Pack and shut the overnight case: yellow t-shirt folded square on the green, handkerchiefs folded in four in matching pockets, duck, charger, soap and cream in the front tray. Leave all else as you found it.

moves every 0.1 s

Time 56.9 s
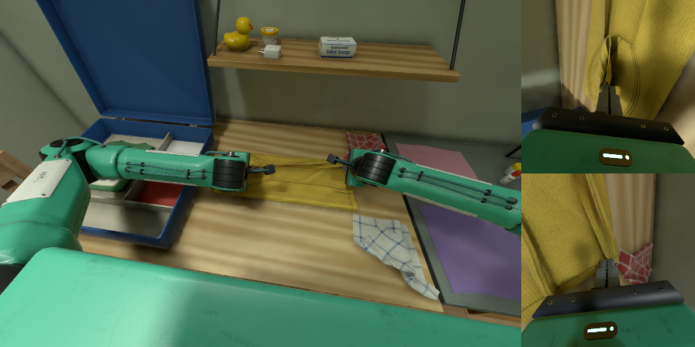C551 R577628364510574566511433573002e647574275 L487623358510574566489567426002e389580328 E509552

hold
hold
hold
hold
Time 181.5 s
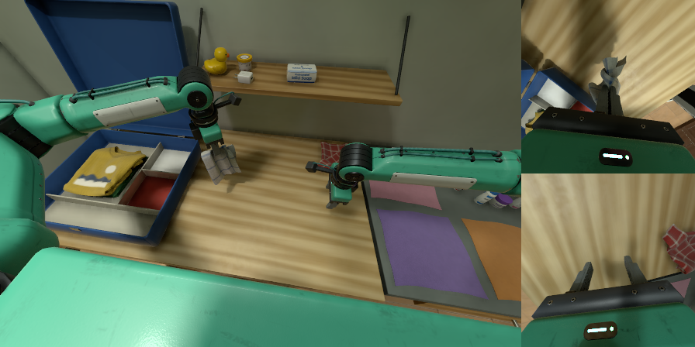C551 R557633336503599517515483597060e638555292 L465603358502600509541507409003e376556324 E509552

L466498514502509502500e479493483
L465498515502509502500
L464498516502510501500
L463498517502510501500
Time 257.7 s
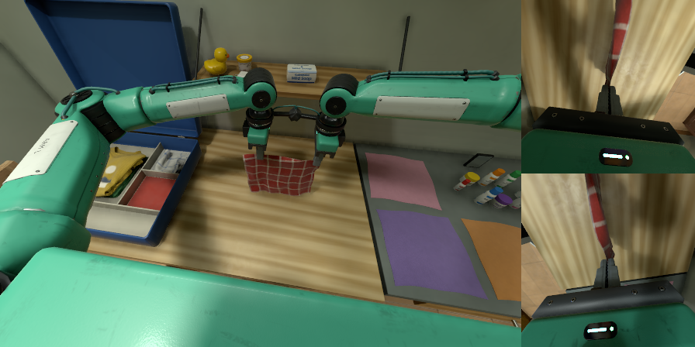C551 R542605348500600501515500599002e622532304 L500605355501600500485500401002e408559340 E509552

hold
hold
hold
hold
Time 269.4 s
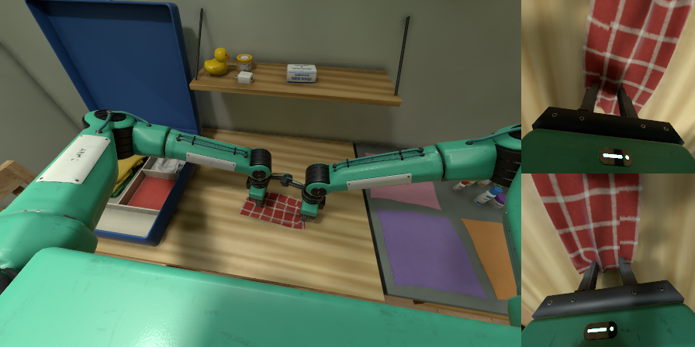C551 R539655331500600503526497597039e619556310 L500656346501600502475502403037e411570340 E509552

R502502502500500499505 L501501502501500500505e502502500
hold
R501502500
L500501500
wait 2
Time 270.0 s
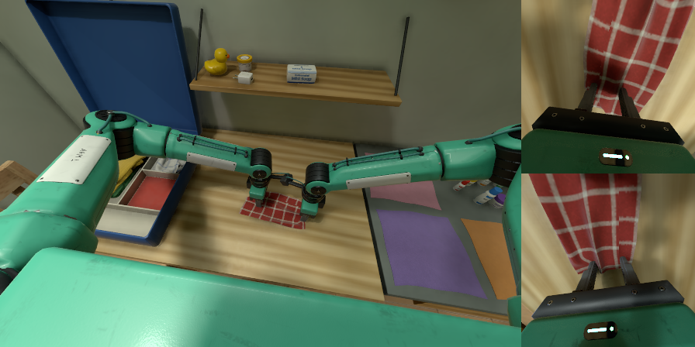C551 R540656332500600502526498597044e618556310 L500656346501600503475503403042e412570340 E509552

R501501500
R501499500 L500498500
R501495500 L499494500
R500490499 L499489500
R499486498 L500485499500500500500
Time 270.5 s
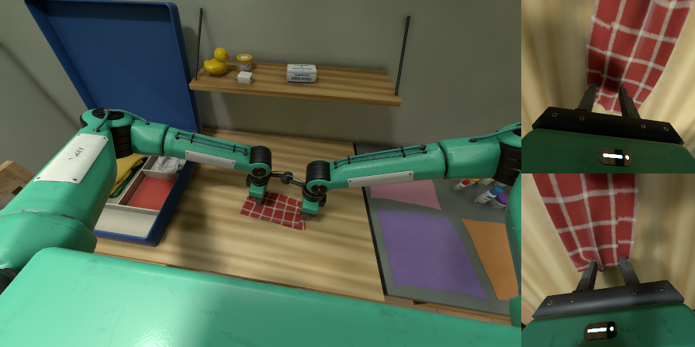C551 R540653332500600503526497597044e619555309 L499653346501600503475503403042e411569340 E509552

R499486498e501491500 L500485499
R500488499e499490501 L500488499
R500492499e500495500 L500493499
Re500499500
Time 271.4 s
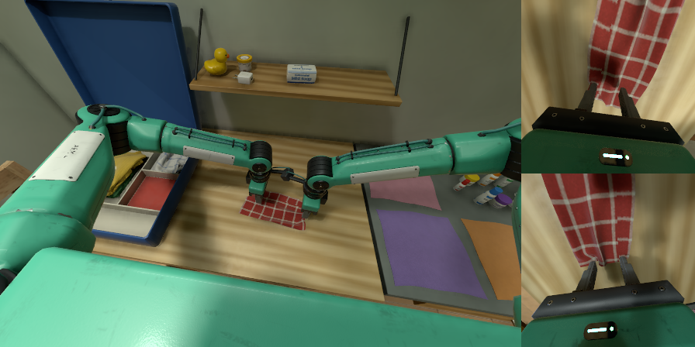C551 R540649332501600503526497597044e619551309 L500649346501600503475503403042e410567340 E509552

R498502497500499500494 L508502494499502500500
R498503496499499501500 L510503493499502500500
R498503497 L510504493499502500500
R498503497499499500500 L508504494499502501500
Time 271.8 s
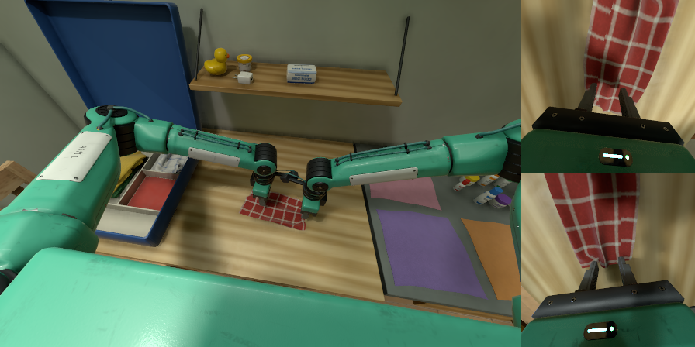C551 R539650331500600502525498597038e619552309 L503650344501600501472501404042e414568341 E509552

R498504497499499500500 L506504494499502501500
R499504498 L504504497
R500504499 L502504499500501500500
R500504499 L501504500
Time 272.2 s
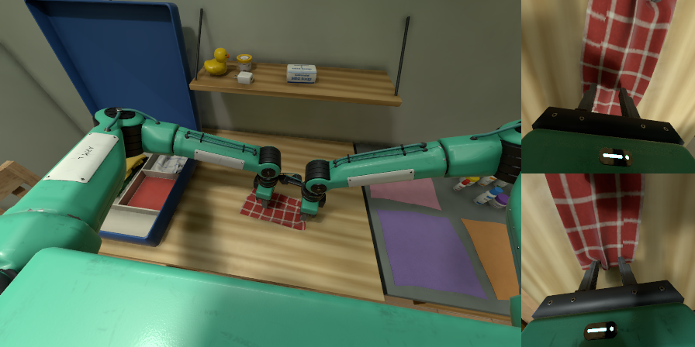C551 R538652330500600501524499597038e618554310 L505652343500600500470500405042e417570341 E509552

R499504499 L500504499
R499504500 L500504499
R500504500 L500504499
R500504499 L499503499
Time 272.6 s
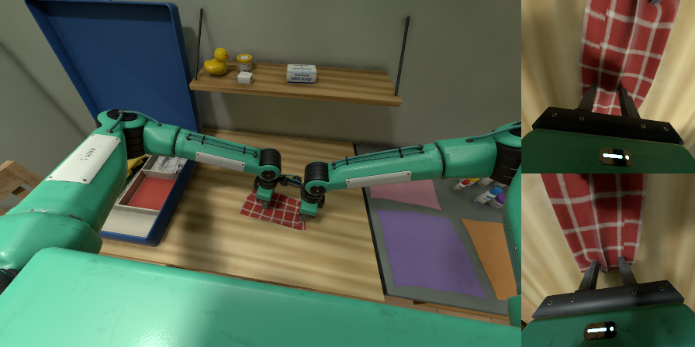C551 R538654331500600501524499597038e618555310 L506654343500600500470500405042e417571341 E509552

R500503498 L499502499
L499501499
hold
hold
L500500499
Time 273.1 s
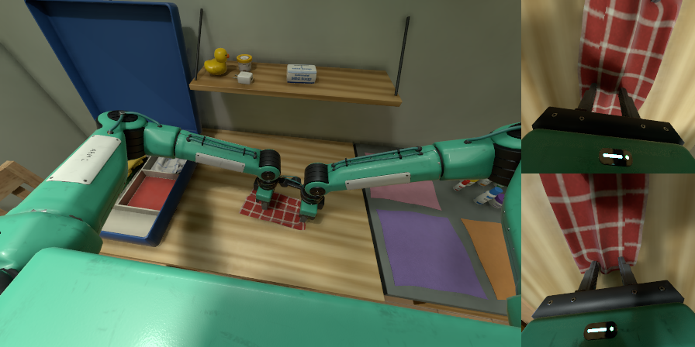C551 R538655330500600501524499597038e618556310 L505655343500600500470500405042e417571341 E509552

R500500500500500500495 L500501499500500500495
hold
R499499499
hold
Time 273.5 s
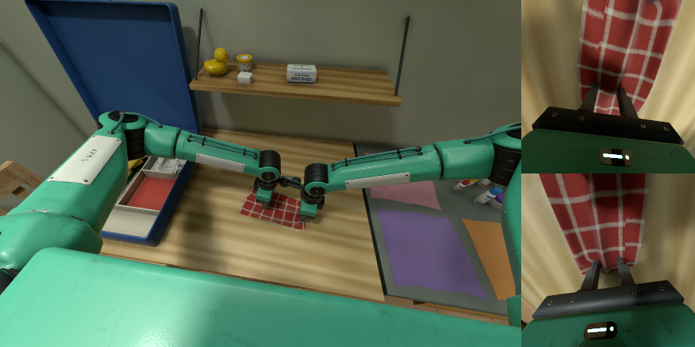C551 R538655330500600501524499597033e618556310 L505656343500600500470500405037e417572341 E509552

hold
R500499499500500500497 L499499499500500499495
hold
L500499499500500500500
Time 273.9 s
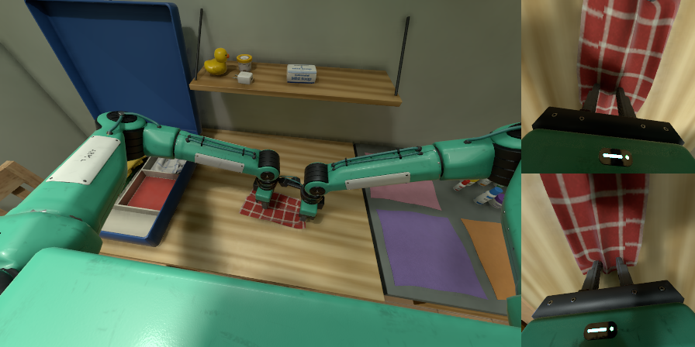C551 R538655330500600501524500597030e618556310 L505656343501600500470500405032e417572341 E509552

hold
R500500499500500500496 L500499500500500500496
hold
hold
hold
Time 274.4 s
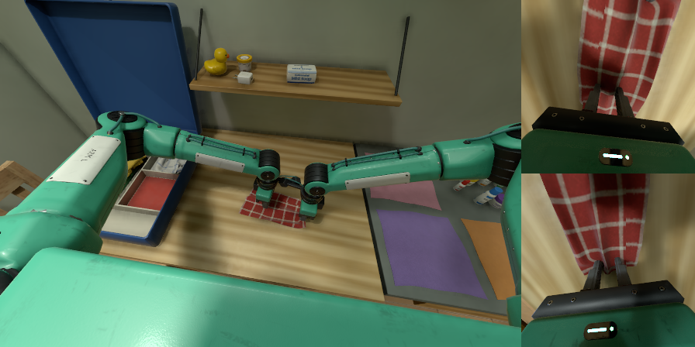C551 R538655330500600500524500597026e618556310 L505656343501600500470500405028e417572341 E509552

R500499499500500500496 L500499499500500500496
hold
hold
hold
R500499500500500500496 L499500499501500500496
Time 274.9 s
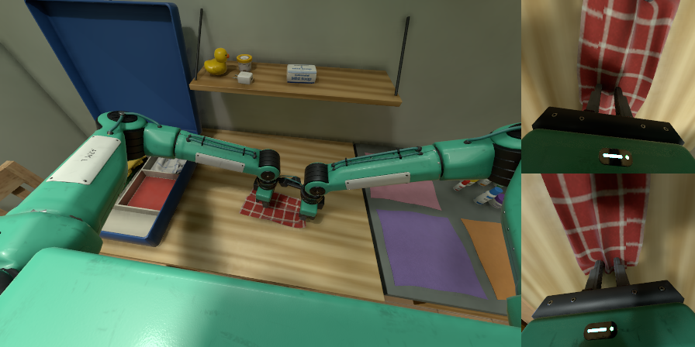C551 R538655330499600500524500597022e618556310 L505656343501600500470500405024e417572341 E509552

hold
L500499499500500500500
hold
R499499499500500500497 L500499499500500500496
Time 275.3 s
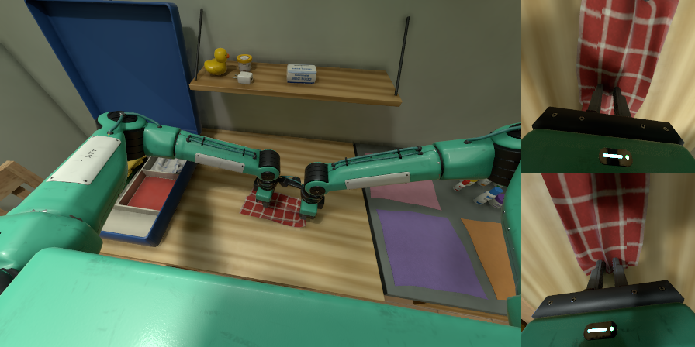C551 R538655331499600500524500597018e618556310 L505656343501600500470500405020e417572341 E509552

hold
hold
hold
R500500499500500500496 L500499499500500500495
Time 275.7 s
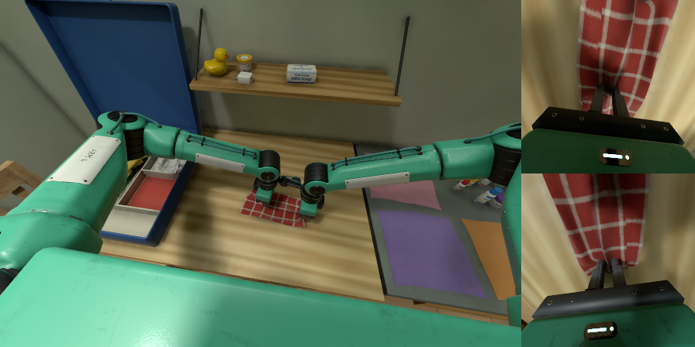C551 R538655331499600500524500597015e618556310 L505656343501600500470500405016e417572341 E509552

hold
hold
R500499499
R500499499501500500497 L499499499500500500497
hold
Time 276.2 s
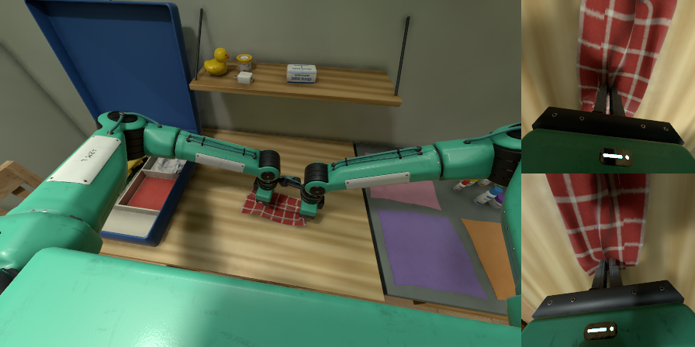C551 R538655330499600501524500597006e618556310 L505656343501600500470500405007e417572341 E509552

hold
L500500500
R500499499500500500497 L500500500500500500497
hold
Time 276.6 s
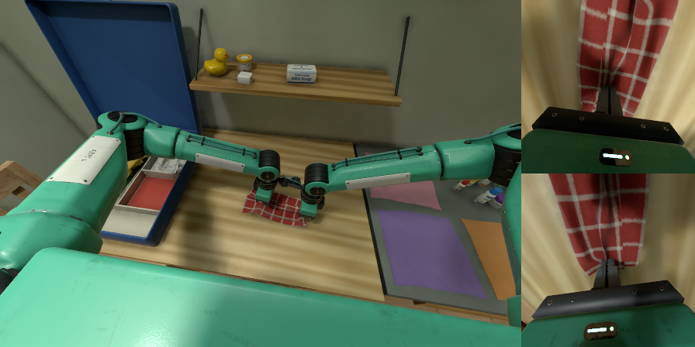C551 R538655330499600501524499597002e618556310 L505656343501600500470500405002e417572341 E509552

R500499499500500500505 L500499499500500500505
hold
R499499499500500500495 L500499499500500500495
hold
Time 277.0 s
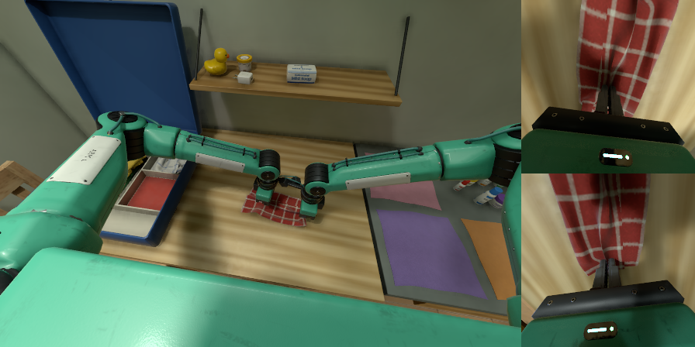C551 R538655330499600501524500597002e618556310 L505656343500600500470500405002e417572341 E509552

hold
hold
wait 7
R501486499500501500500 L499485499500499499500
R501473499500502501500 L499471498500497499500e493484502
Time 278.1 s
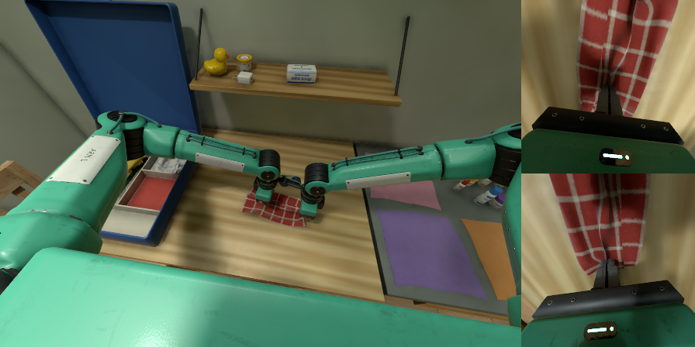C551 R538653330499600501525500597002e618555309 L505654343501600500470500405002e416571341 E509552

R500466500500502502500e507480495 L498465499500496499500e492480502
R499466501 L498466499500497499500e492483501
R500466504501499501500 L498466501499498498500e492485500
R500467506501498501500 L498467502499498498500e492483500
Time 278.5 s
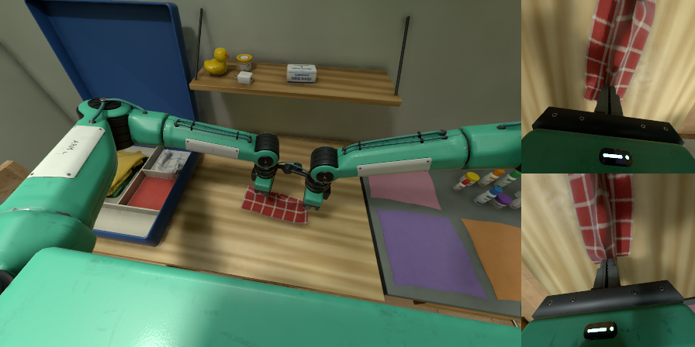C551 R538640331497600501526500597002e622546307 L505640343503600500474500403002e412563342 E509552

R500466508500498501500 L498466503500498499500
R500466509500498501500 L499466504500498499500
R501467511500498501500 L499468505499497499500
R502469513500498501500 L500468507
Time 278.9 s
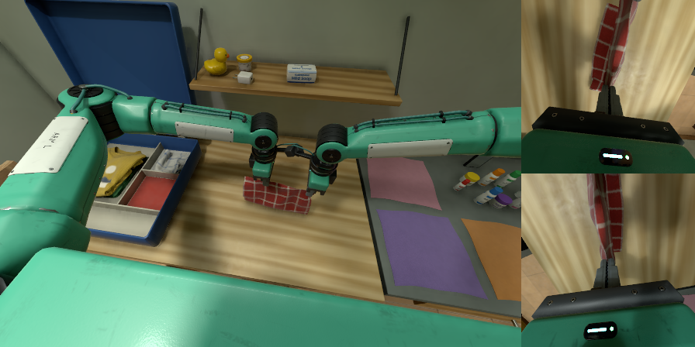C551 R539624336495600501523500597002e624539305 L504624345505600499478500402002e410555341 E509552

R503468516500497501500e500484497 L500468510500498500500
R503468518500497500500 L501469513500497500500
R503468521500497499500 L501469516500497500500
R503471521 L502470516500497500500
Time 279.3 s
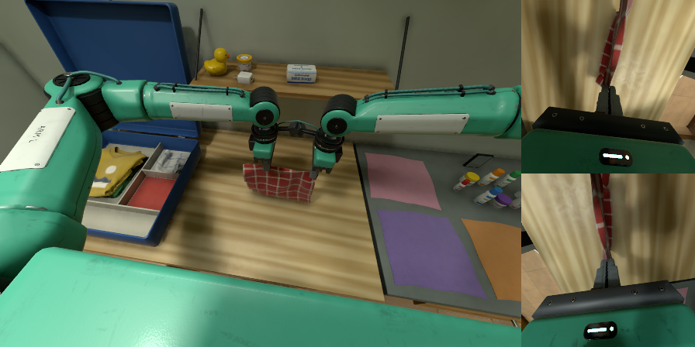C551 R540611344494600501518500598002e624532304 L505611351506600499481500402002e409549341 E509552

R503474519501498500500 L502473514501497500500
R503478516501497500500 L501478511501498500500
R502486509 L501488506500499500500
hold
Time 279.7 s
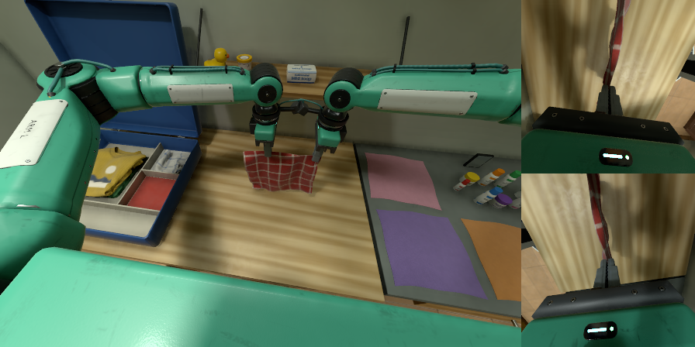C551 R541602351494600501515500599002e623530304 L506602356506600499484500401002e411545342 E509552

L499499499
L499499499e501497500
hold
hold
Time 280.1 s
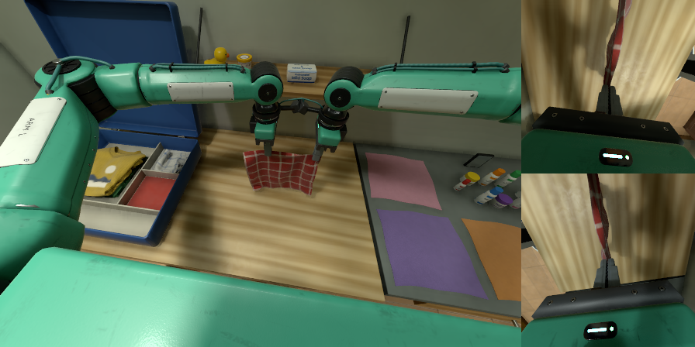C551 R541602351494600501515499599002e623529303 L506602356506600499484500401002e411544341 E509552

hold
hold
hold
hold
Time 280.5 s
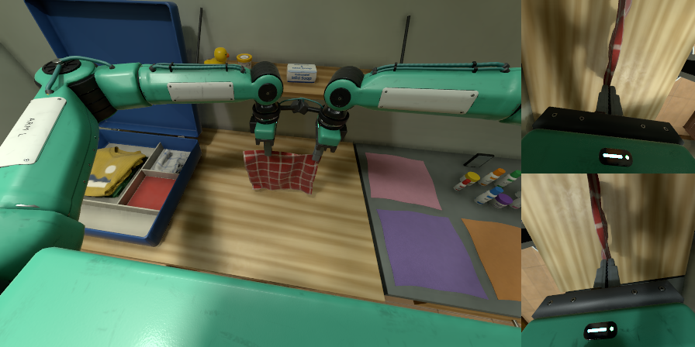C551 R541602351494600501516499599002e623529303 L506602356506600499484500401002e411544341 E509552

hold
hold
hold
hold
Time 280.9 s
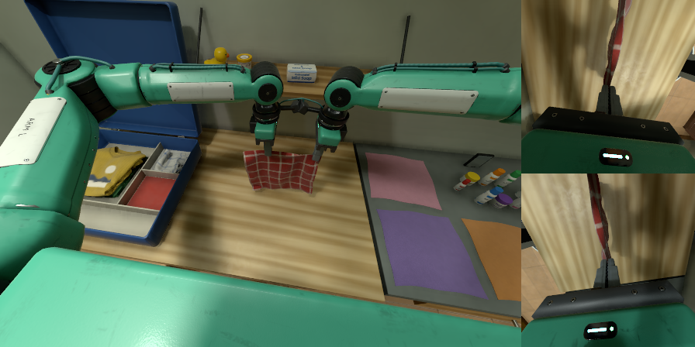C551 R541602351494600501516499599002e623529303 L506602356506600499484500401002e411544341 E509552

hold
hold
hold
hold
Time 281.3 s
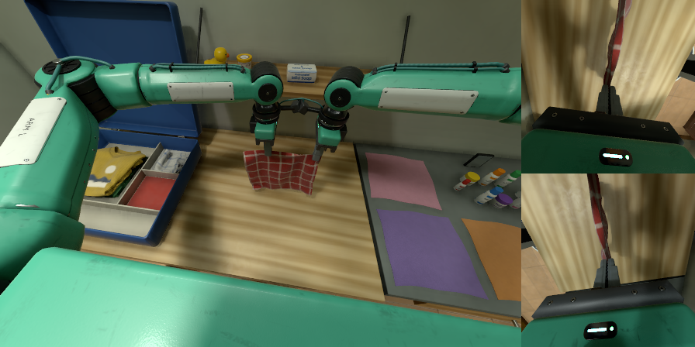C551 R541602351494600501516499599002e623529303 L506602356506600499484500401002e411544341 E509552

hold
hold
hold
R499509498502500500500e498502502 L500509498502499500500
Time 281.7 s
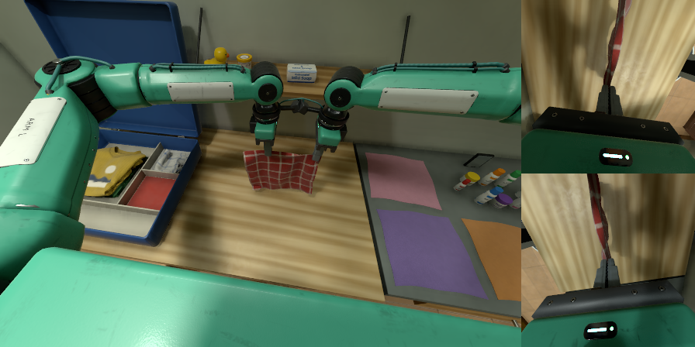C551 R541602351494600502516499599002e623529303 L506602356506600500485500401002e411544341 E509552

R498518497503500499500e498504503 L501518496504499500500
R498518492504500499500 L500517491504500500500
R498512487505500499500 L498511486505500499500
R498509481505500499500 L496508480505500499500
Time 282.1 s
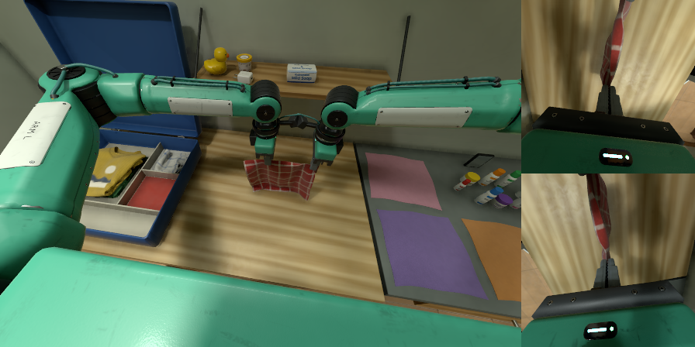C551 R540609348496600507516494599002e623531303 L506609353506600505485506401002e410546341 E509552

R497508478505500499500 L495507476505500499500
R496509478505500500500 L496508476504500499500
R496511480505500500500 L497510478504500499500
R497513482504500499500 L497512480504500500500
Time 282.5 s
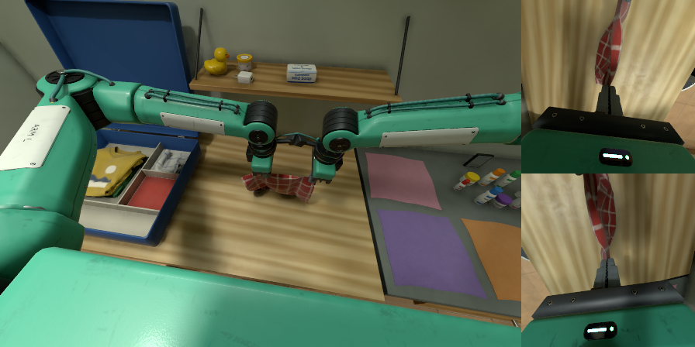C551 R539614339496599515516485598002e625532302 L504614342508599513485514402002e408548341 E509552

R498513483504500499500e498503502 L497513481505500500500
R497513483504500499500 L497514482505500499500
R497513483505500499500 L497514482505500499500
R498514483505500499500 L497514483504500499500
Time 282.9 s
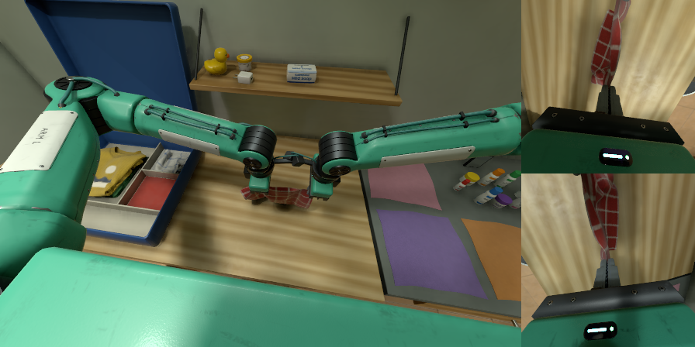C551 R538620332498598522516479596002e625534303 L503620335509598520485521403002e408552341 E509552

R498514483505500499500 L498514483504500499500
R497514483505500499500 L498514483505500499500e506507501
R497514483505500499500 L497514483505500500500
R497515483505499500500 L497514484505500500500
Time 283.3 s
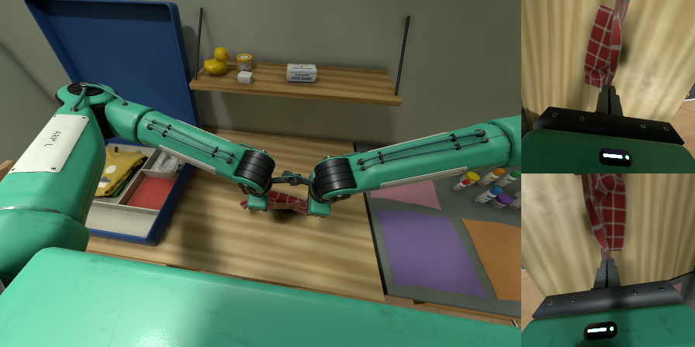C551 R537627325499596529515471595002e623538305 L502626328510596527486528405002e410555341 E509552

R498515483505500500500 L497515483505500499500
R498514483505500499500 L498515482505500499500
R498514483505500499500 L498515482505500499500
R497516484505500499500e489516508 L497516482506500499500
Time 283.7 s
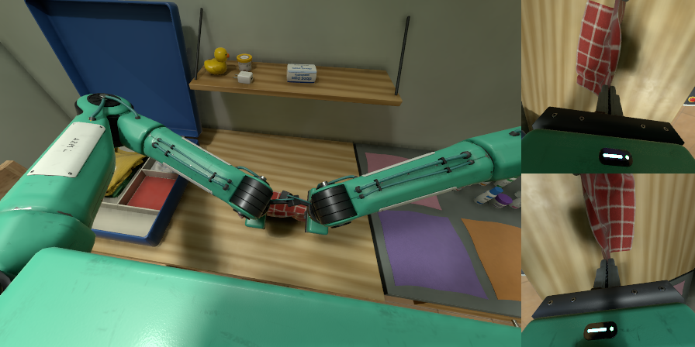C551 R536633318500593536515465592002e621545307 L501633321511593534486535407002e413561342 E509552

R497517483505500499500 L497517482506500499500
R496515484505500499500 L497515483505500500500
R497512486505500499500 L498512486505500500500
R499507492504500499500 L499506491
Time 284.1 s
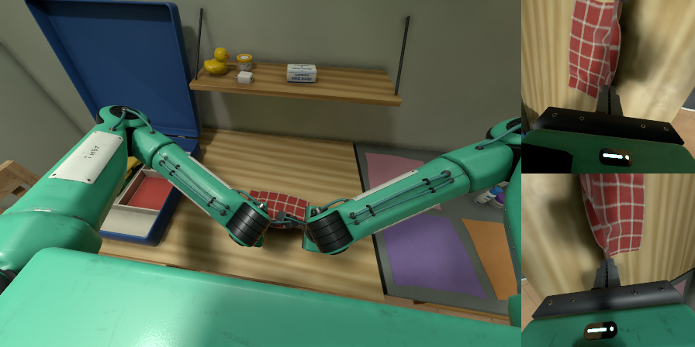C551 R535640312501591542514458590002e617553311 L500640315512591541486542410002e418569342 E509552

L500502496
hold
hold
hold
R500498502504501499500 L501497505505500499500
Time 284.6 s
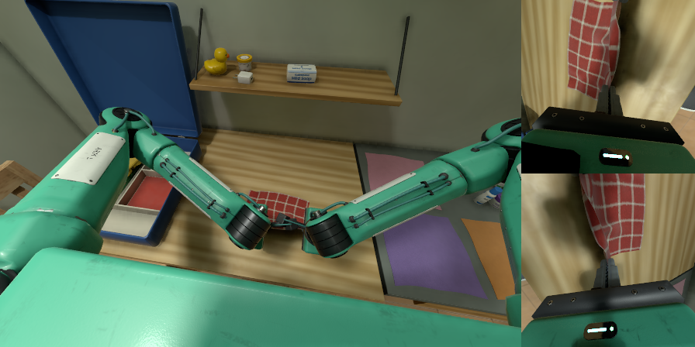C551 R535640312501590543514457589002e616555311 L500640314512591541486542410002e419570342 E509552

R501496506509501499500 L502496510510501498500
R501495507511501498500 L502495512511502498500
R501495507512502498500 L502495513511502498500
R501496508512502498500 L502495513511501498500e504495502
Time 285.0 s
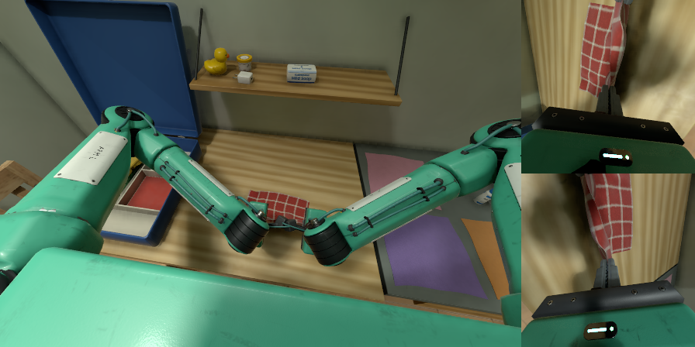C551 R535638315504583556515444582002e613557313 L501638320515583553486555418002e420569342 E509552

R502496510511502498500 L503496514511501498500
R503498511511502497500 L503498516512502498500
R503500511511502497500e490504506 L503499518511502498500
R503501512511502498500 L504500519511502498500
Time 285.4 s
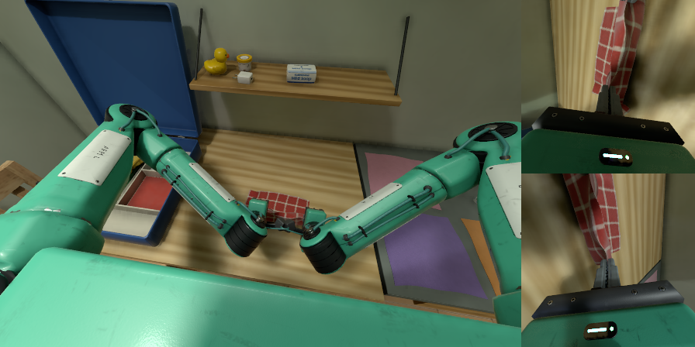C551 R536638320509573568515431571002e609560315 L502638327519573566486568428002e421568343 E509552

R503501514510503498500 L505502520510503498500
R503502514510503498500 L505503520510503498500
R503503513509502498500 L504503519509502498500
R503505513507502498500 L504505518507502498500e500499500
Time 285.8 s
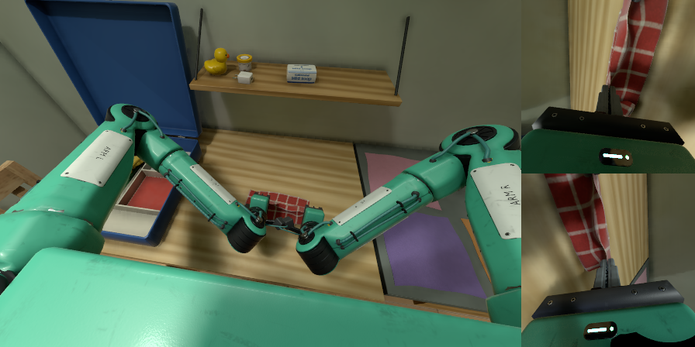C551 R538639326513562577515422560002e606563316 L505639336523562575486578439002e421569343 E509552

R502507513506503498500 L503508517506503498500e499498500
R502509510505502499500 L502510514505503499500
R502511508504502499500 L501512512504502499500
R502515506e501516496 L501514509
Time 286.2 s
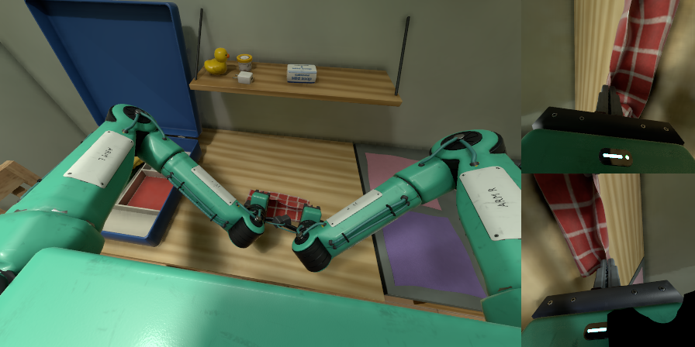C551 R539643331517556581515417554002e604567316 L506644343527556578485583446002e421569342 E509552

R501517505e507520492 L500515506e494514496
R501511502e507514493 L500509502e494512496
hold
hold
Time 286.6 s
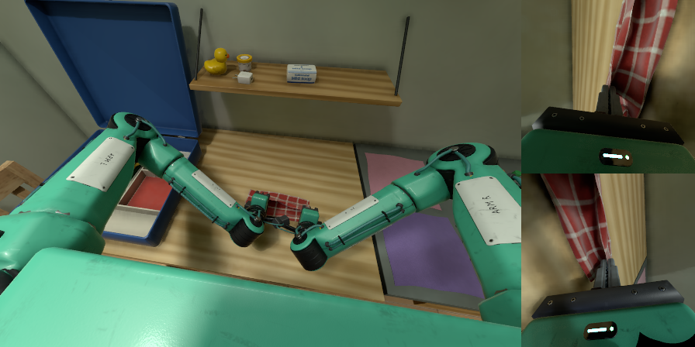C551 R539648333518556581516417553002e606573314 L506648345528556578485583446002e419573341 E509552

hold
L500500499
hold
hold
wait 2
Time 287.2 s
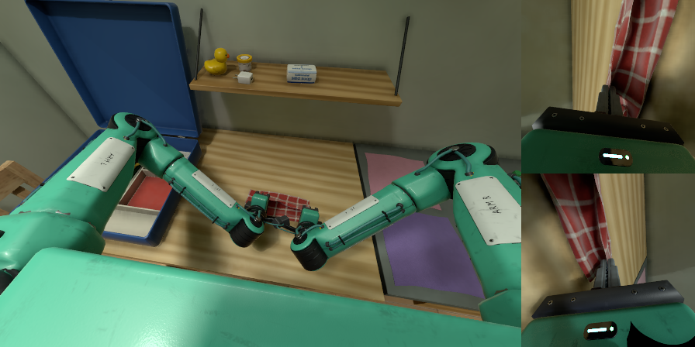C551 R539648333518556581516417554002e606573314 L506648344528556578485583446002e420574341 E509552

R499495498495500502500 L500496498495500502500
R499491497490499503500 L501492496489499503500
R500489497487499503500 L501489495487499503500
R499490496487499504500 L499489495487499503500
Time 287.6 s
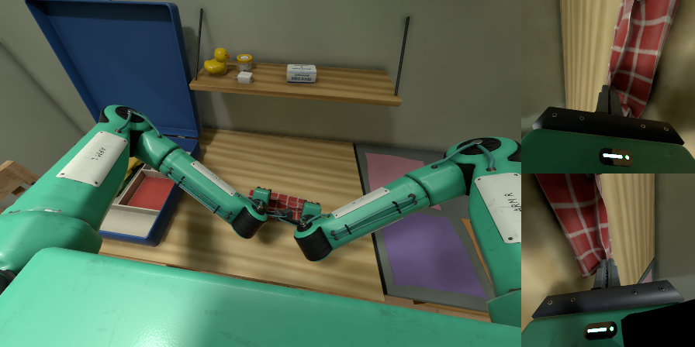C551 R539645332514568572518427565002e610568313 L506645343524568569483573434002e418569342 E509552

R498489496487499504500 L499489494487499503500
R498489496487499503500e513479496 L499489494487500504500e497479502
R499489495487499503500e512479495 L499489494487500504500e498479502
R499490495487500504500e512481494 L499489494487499503500e496479502
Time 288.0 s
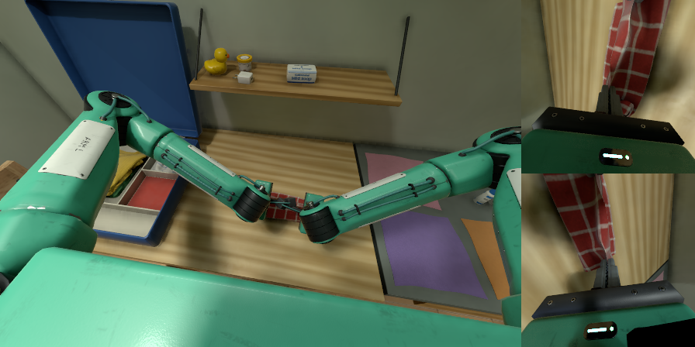C551 R539641330510581558521441578002e616559311 L506641341520581555480558421002e416561343 E509552

R499489495487500504500 L499489494487499503500e495481501
R499489494487499503500 L498488494487500504500
R499489494487499503500 L498488494487499504500
R499489495487499504500 L498489493487499503500
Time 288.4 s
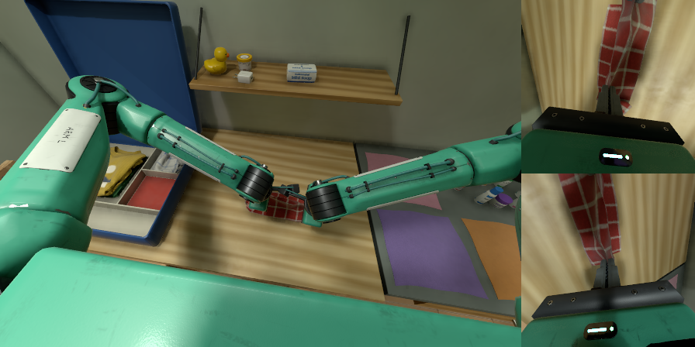C551 R538636328505591541522459588002e621552308 L505635339515591539478541411002e414552343 E509552

R499489496487499504500 L499490493487499503500
R499489496487499503500 L499489492487499503500
R499488494487499503500 L499488493487500503500
R500488494487499503500 L499488493486500503500
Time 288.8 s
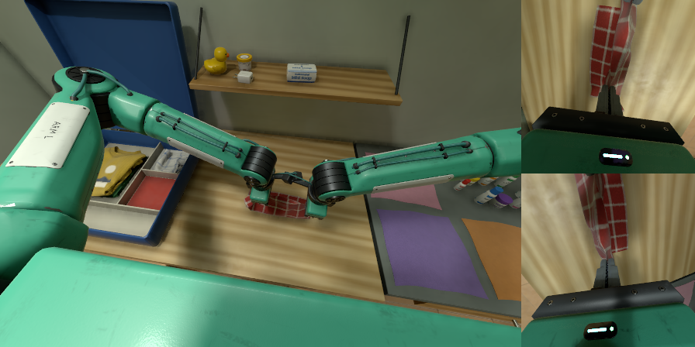C551 R538631326500597523522478595002e624546305 L504631336510597520477522405002e413548342 E509552

R500488495487500503500 L499490493486499503500
R499490496487500503500e503493497 L499491495488499503500
R499494497492499502500e500496499 L499494496493499502500
R500498498e499498500
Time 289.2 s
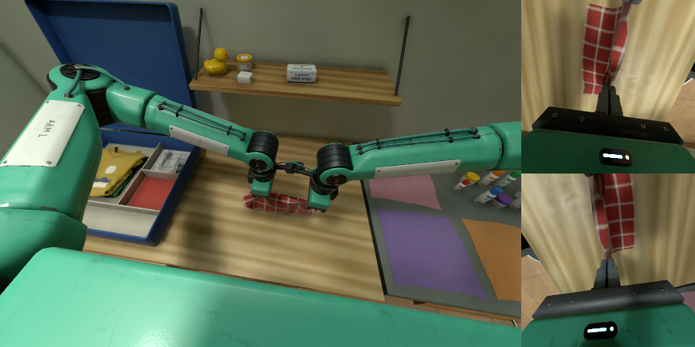C551 R538628325496600509522492597002e626544303 L504628334507600506478508403002e412546342 E509552

L500500498499500500500
hold
hold
L499499500
hold
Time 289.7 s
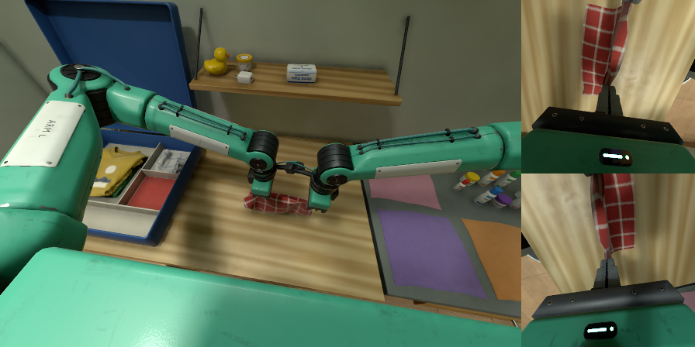C551 R538628325496600509522492597002e626543303 L504628334507600505478507403002e412547342 E509552

hold
hold
R499501498503501499500 L500502498500505500500
R499503498508501498500 L500504497501510500500
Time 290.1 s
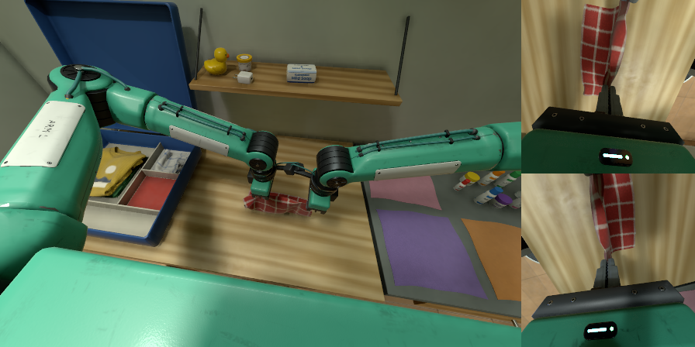C551 R538629325497599512523489597002e626543304 L504629334507600505473507404002e412547342 E509552

R499505498510501498500 L500504497501511501500
R500505498510501498500 L500504497500511501500e504499501
R501506498509501498500 L500506497500511501500
R500506499509500498500 L500507498500511501500
